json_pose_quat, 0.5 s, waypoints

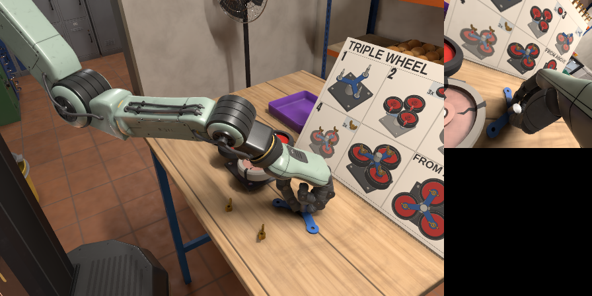R 681 -329 865, 5 0 -100, 99 -13 5, 13, tips 19 41 148, 31 76 150, 8 71 150, -14 52 67. Camera 476 -818 1377, 8 82 -57, 98 -16 -9
{"arm": {"position": [0.681, -0.329, 0.865], "rotation": [0.018, 0.751, 0.660, 0.017], "gripper": 0.013, "thumb": [0.019, 0.041, 0.148], "index": [0.031, 0.076, 0.150], "middle": [0.008, 0.071, 0.150], "ring": [-0.014, 0.052, 0.067]}}

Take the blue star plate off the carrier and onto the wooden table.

{"arm": {"position": [0.681, -0.329, 0.864], "rotation": [0.020, 0.751, 0.660, 0.018], "gripper": 0.000, "thumb": [0.019, 0.050, 0.145], "index": [0.030, 0.071, 0.148], "middle": [0.008, 0.067, 0.148]}}
